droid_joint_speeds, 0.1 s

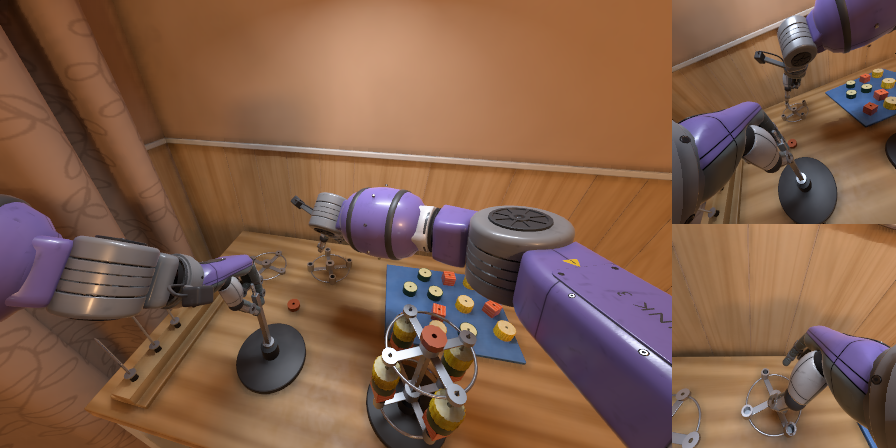R joints 94 8 -98 63 -136 66 -65, 647 18 104, 23 30 -93, 80 -60 0, 34, tips 15 13 125, 15 80 126, 6 44 75, -10 40 66. L joints -34 123 31 139 40 -38 100, 384 138 176, 1 -26 -97, -99 16 -5, 0, tips 16 -40 124, 16 -58 125, 7 -45 63, -10 -43 56. Torso joints 519. Base. Camera 116 0 533, 82 0 -57, 0 -100 0

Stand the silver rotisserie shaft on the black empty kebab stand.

[0.00, 0.00, 0.00, -0.01, 0.00, 0.00, 0.00, 0.64, 0.000, 0.000, 0.000, 0.000, 0.000, 0.000, 0.000, 0.000, 0.000, 0.000, 0.000, 0.000, -0.15, -0.01, 0.04, -0.02, -0.14, -0.02, 0.06, 1.00, 0.000, 0.000, 0.000, 0.000, 0.000, 0.000, 0.000, 0.000, 0.000, 0.000, 0.000, 0.000, 0.000, 0.000, 0.000, 0.00]
